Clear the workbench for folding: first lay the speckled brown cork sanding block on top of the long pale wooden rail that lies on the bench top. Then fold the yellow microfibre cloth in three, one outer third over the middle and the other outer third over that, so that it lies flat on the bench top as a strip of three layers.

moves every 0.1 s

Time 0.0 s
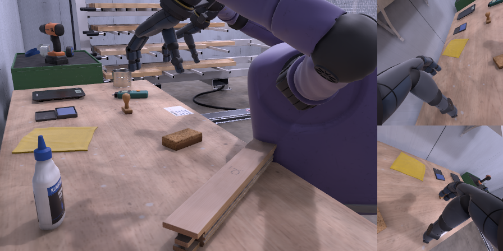C519 R492542530500600500407500537083t517489604i526592607m507592607e544511590 L481531431500600500593500463083t517511604i526408607m507408607e553516374

R502499501 L502499501
L501501506500501500500
L499505515501503499500
L499510522502504498500
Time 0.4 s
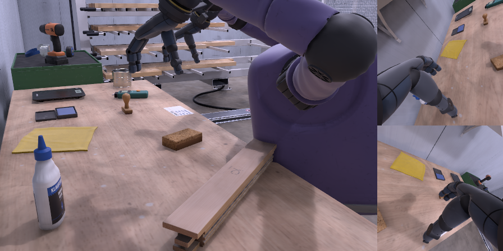C519 R492542530500600500407500537083t517489604i526592607m507592607e544511591 L480533436502600501592499460083t517511604i526408607m507408607e550516374

L499514525503505498500
L499517528503506498500
L498519531503506498500
L499520535503506498500
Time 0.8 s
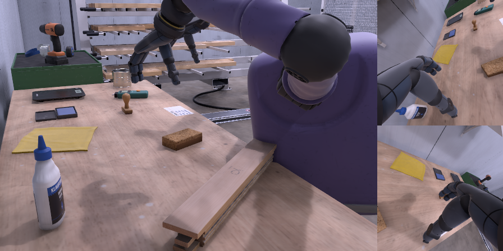C519 R492542530501600500407500537083t517489604i526592607m507592607e544511591 L479542449505600505588498453083t517511604i526408607m507408607e543516376

L502520538503507498500
L506522537503507498500
L508523535503507498500
L510524534504507498500
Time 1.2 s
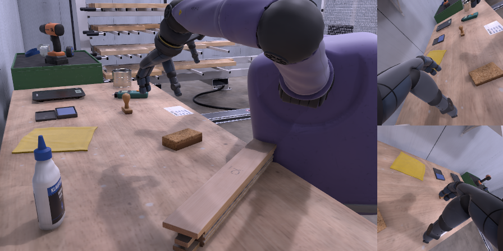C519 R492542530500600500407500537083t517489604i526592607m507592607e544511591 L481552465510599508582497443083t517511604i526408607m507408607e535510382

L513524533503507497500
L515524532503506497500
L514525532503506498500
L513524531502506498500
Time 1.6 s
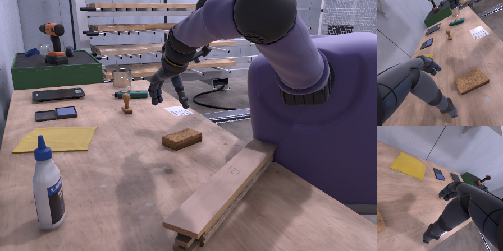C519 R492542530500600500407500537083t517489604i526592607m507592607e544511590 L487564479515598511576495435083t517511604i526408607m507408607e527504390

L514522529502505498500
L514519527502505499500
L513518525502505499500
L512517522502504499500
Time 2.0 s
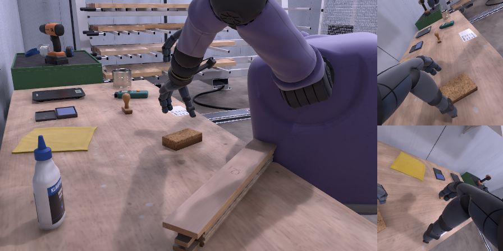C519 R492542530500600500407500537083t517489604i526592607m507592607e544511590 L491572490518598512571495430083t517511604i526408607m507408607e519497402

L510516518501503499500
L507510512501502499500e486503514
L504503505
L502499501500500500500
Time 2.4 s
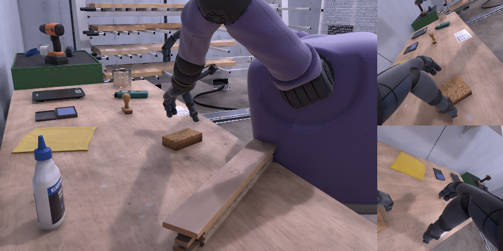C519 R492542530500600500407500537083t517489604i526592607m507592607e544511590 L494577495520597512569495428083t517511604i526408607m507408607e514497408

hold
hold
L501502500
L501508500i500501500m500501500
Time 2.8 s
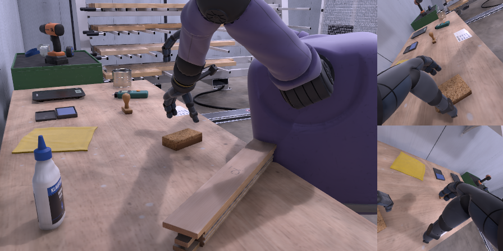C519 R492542530500600500407500537083t517489604i526592607m507592607e544511590 L494578495520597512569495428083t517511604i526408607m507408607e513497408

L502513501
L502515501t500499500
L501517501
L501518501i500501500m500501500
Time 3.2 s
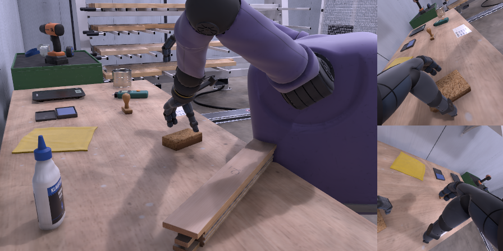C519 R492542530501600500407500537083t517489604i526592607m507592607e544511590 L494585495520597512569495428083t517510604i526409607m507409607e509502409

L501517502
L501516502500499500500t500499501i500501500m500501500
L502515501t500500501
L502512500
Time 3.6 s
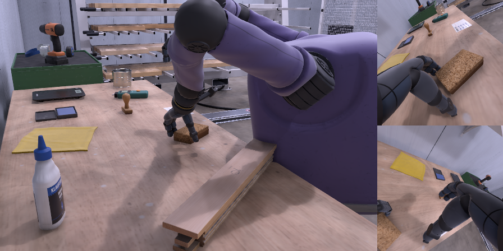C519 R492542530501600500407500537083t517489604i526592607m507592607e544511590 L494594496520597512569495428083t517509605i526410606m507410606e504509409

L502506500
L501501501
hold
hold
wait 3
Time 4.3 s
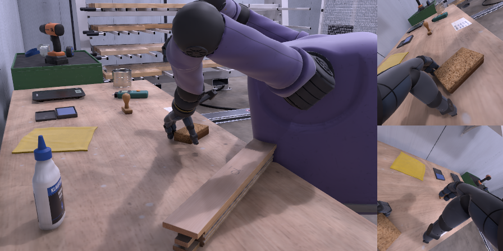C519 R492542530500600500407500537083t517489604i526592607m507592607e544511590 L494595496520597512569495428083t517509604i526410606m507410606e503511409

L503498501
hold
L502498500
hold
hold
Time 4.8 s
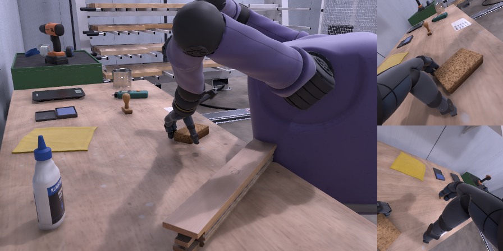C519 R492542530501600500407500537083t517489604i526592607m507592607e544511590 L494594496520597512569495428083t517509604i526410606m507410606e503511409

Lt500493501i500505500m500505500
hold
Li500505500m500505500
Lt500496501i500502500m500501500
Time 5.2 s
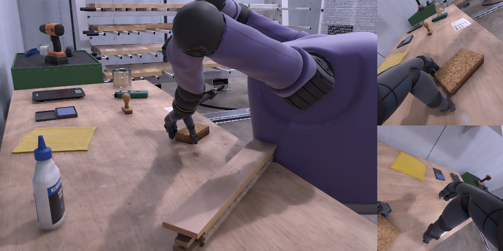C519 R492542530501600500407500537083t517489604i526592607m507592607e544511590 L494594496520597512569495428072t517503605i526415606m507415606e503511409

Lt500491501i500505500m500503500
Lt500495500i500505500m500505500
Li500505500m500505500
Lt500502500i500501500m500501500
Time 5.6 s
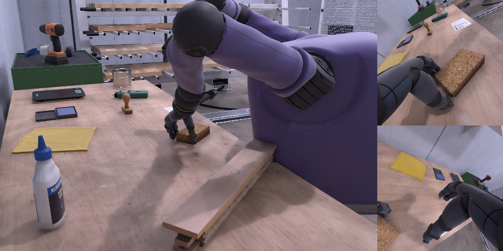C519 R492542530501600500407500537083t517489604i526592607m507592607e544511590 L494594496520597512569495428062t517497606i526419606m507419606e503511409

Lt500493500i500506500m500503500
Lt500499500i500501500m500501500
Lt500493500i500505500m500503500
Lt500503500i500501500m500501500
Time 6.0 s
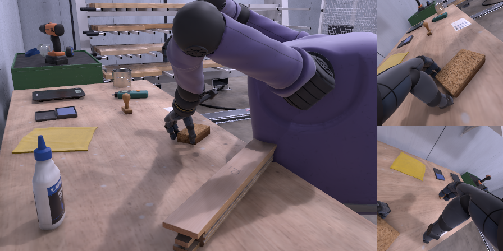C519 R492542530501600500407500537083t517489604i526592607m507592607e544511590 L494594496520597512569495428056t517493606i526422607m507422607e503511409

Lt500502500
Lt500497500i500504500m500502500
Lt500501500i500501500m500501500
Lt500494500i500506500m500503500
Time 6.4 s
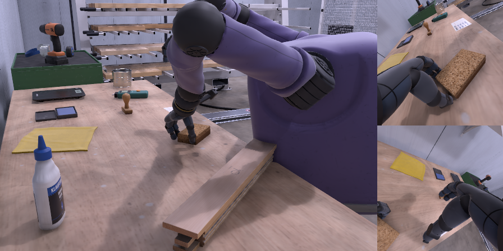C519 R492542530501600500407500537083t517489604i526592607m507592607e544511590 L494594496520597512569495428054t517494606i526424607m507424607e503511409

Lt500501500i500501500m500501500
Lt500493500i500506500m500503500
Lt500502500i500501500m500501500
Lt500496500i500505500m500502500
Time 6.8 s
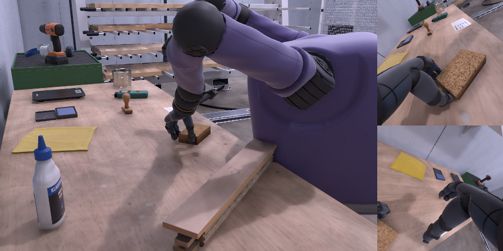C519 R492542530501600500407500537083t517489604i526592607m507592607e544511590 L494594496520597512569495428048t517491606i526427607m507427607e503511409

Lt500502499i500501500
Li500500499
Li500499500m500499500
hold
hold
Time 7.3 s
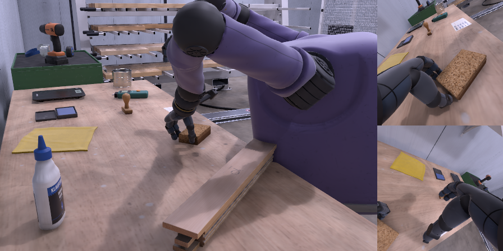C519 R492542530501600500407500537083t517489604i526592607m507592607e544511590 L494594496520597512569495428049t517492605i526427606m507427606e503511409

L500494500t500507500i500493500m500493500
L499488499t500506500i500495500m500495500
L501483499499499501500t500513501i500486500m500486500
L504481501498496501500t500504500i500496500m500496500
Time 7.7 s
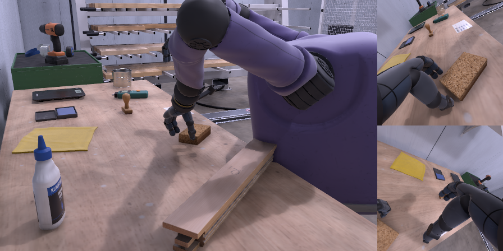C519 R492542530501600500407500537083t517489604i526592607m507592607e544511590 L494590496519597512570495429063t517499606i526420607m507420607e505507409

L507483506496492501500t500512498i500488500m500488500
L510486511495489502500
L513491516494488502500e492490529
L515496518494487502500e487496535
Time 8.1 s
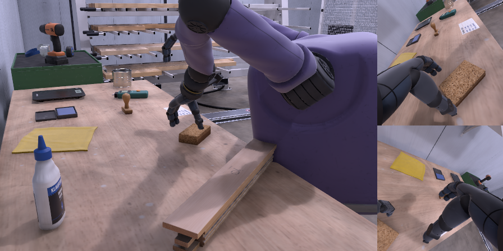C519 R492542530501600500407500537083t517489604i526592607m507592607e544511590 L496585499516598508579492439083t517509605i526410607m507410607e505501417

L515500517494486501500e485500536
L514503515496487501500e486504534
L510506511498492501500
R501498500 L506509506499496501500e490511515
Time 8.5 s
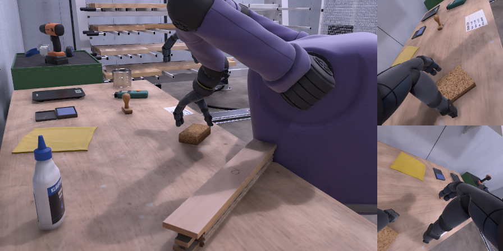C519 R492542530501600500407501537083t517489604i526592607m507592607e544511590 L502587506513599503589489456083t517511604i526409607m507409607e499502431

L503512502e487520505
L502514500e487524500
L501512500e490520500
L501508501e493516501
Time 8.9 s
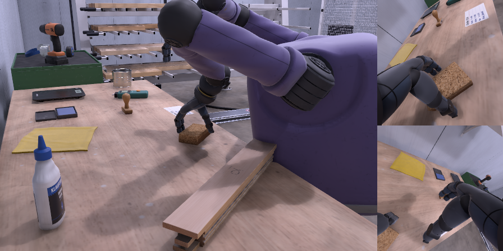C519 R492542530501600500407501537083t517489604i526592607m507592607e544511590 L503593507513599503590490458083t517511604i526409607m507409607e494510432

L501503501
L502501500
hold
hold
Lt500494502i500504500m500504500
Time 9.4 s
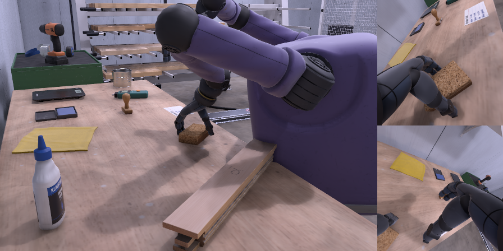C519 R492541530500600500407500537083t517489604i526592607m507592607e544511590 L503594507513599503590490458083t517511604i526409607m507409607e493512432

L501500501t500489502i500510500m500510500
L501501501t500490502i500502500m500501500
L501501500t500494501i500503500m500503500
L502501500t500497500i500504500m500504500
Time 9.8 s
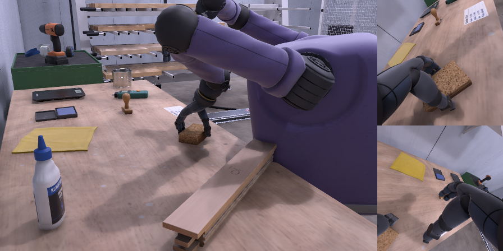C519 R492542530501600500407500537083t517489604i526592607m507592607e544511590 L503594507513599503590490458072t517501606i526413607m507413607e493513433

L502501501i500510500m500510500
Lt500498500i500504500m500504500
L501499500t500497500i500504500m500504500
Li500504500m500504500
hold
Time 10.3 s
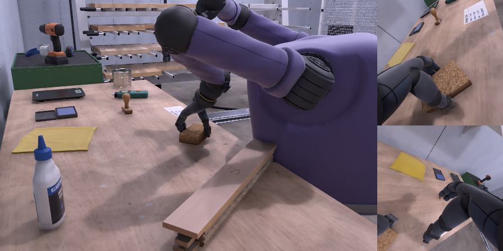C519 R492542530501600500407500537083t517489604i526592607m507592607e544511590 L503595507513599503590490458061t517498606i526422607m507422607e493513433

Lt500502500i500499500m500504500
Lt500497500i500502500m500500499
Lt500488500i500507499m500503499
Lt501480500i500512499m500505500
Li500513499m500506500
Lt501481499i500515499m500508500
hold
Li500515498
hold
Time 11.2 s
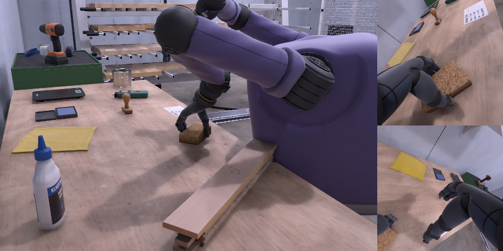C519 R492542530500600500407500537083t517489604i526592607m507592607e544511590 L503595507513599503590490458057t517496606i526423607m507423607e493513433

hold
L501491500
L500482499
L498476497
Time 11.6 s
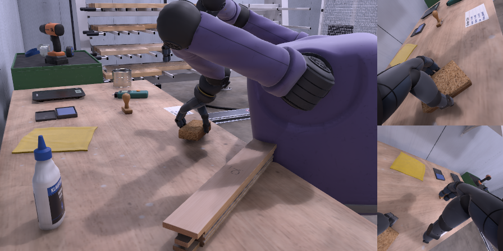C519 R492542530501600500407500537083t517489604i526592607m507592607e544511590 L502590507513599503590490458057t517496606i526423607m507423607e494511431

L496475495
L493475493500502500500
L491475491500503500500
L490477488500505500500
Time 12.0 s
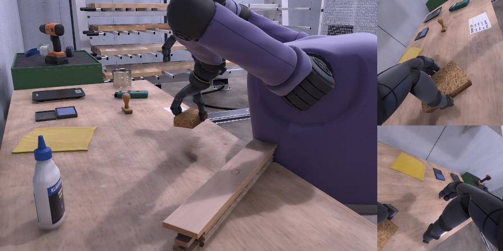C519 R492542530500600500407500537083t517489604i526592607m507592607e544511590 L499581504513599503589490456057t517496606i526423607m507423607e500505422

L489480487500506500500
L488484487500506500500
L489488488500505500500
L494493492500503500500
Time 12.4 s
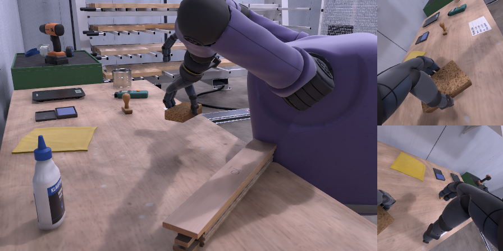C519 R492542530501600500407500537083t517489604i526592607m507592607e544511590 L494574497513599503584490447057t517496606i526423607m507423607e505507410

hold
hold
hold
Le497504501
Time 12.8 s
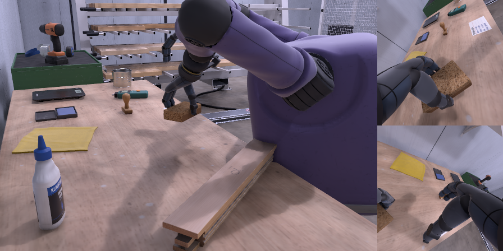C519 R492542530501600500407500537083t517489604i526592607m507592607e544511590 L493574497513599502584490447057t517496606i526423607m507423607e506507409

L501498499
L499496497
L497494496e500506494
L496494493
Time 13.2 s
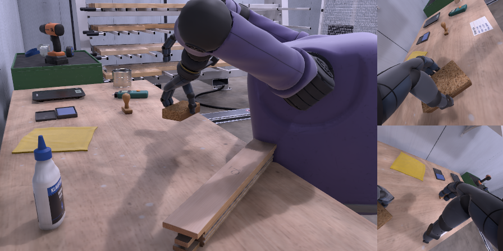C519 R492541530500600500407500537083t517489604i526592607m507592607e544511590 L492572495513599502584490447057t517496606i526423607m507423607e506509407

L495493490500501500500e502512487
L493492487e503516484
L492492484e505517482
L491492481e507519480
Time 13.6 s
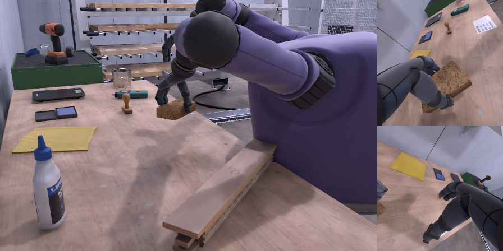C519 R492542530501600500407500537083t517489604i526592607m507592607e544511590 L488570489513599502584490446057t517496606i526423607m507423607e508515400

L490491477e510521479
L491491473
L491492470e515524477
L492493467
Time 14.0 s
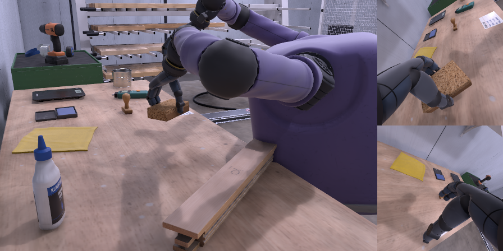C519 R492541530500600500407500537083t517489604i526592607m507592607e544511590 L484567476513599502584490446057t517496606i526423607m507423607e514525389

L494496463499499500500e520526477
L495497460
L497498458
L501498457
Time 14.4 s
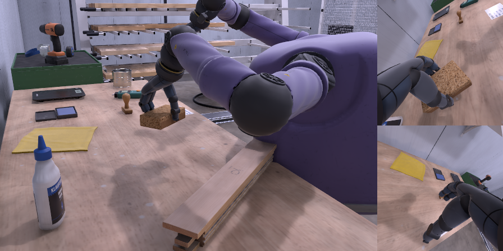C519 R492542530501600500407500537083t517489604i526592607m507592607e544511590 L482566457513599502584490447057t517496606i526423607m507423607e526537379

L504500456500499500500
Re500501500 L506502455e535524485
L509502455
L513503456499499500500e537518490
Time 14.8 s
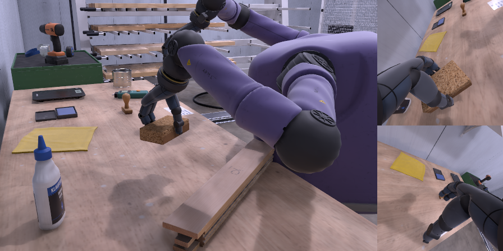C519 R492541530500600500407500537083t517489604i526592607m507592607e544511590 L485567437513599503585490448057t517496606i526423607m507423607e542549372

L515503457
L517504459e538514495
L519503462
L521504464e536511499
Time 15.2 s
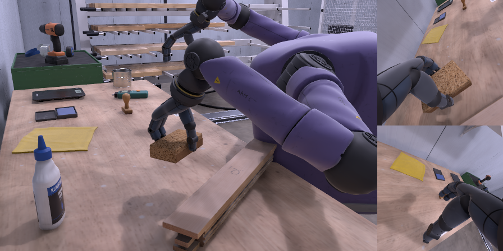C519 R492541530500600500407500537083t517489604i526592607m507592607e544511590 L493570419513599503585490448057t517496606i526423607m507423607e560557370

L521504467
L522503471e530508503
L522501474500499500500
L521502477e526504504
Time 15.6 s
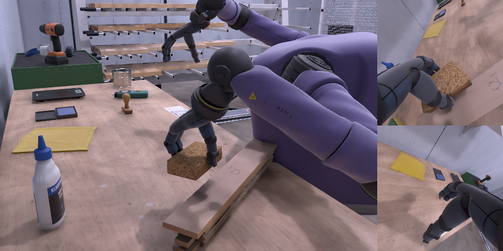C519 R492541530500600500407500537083t517489604i526592607m507592607e544511590 L502572406513599503586490449057t517496606i526423607m507423607e575561371

L518502481
R501499501 L516500485
L514499488e515501503
L511500491
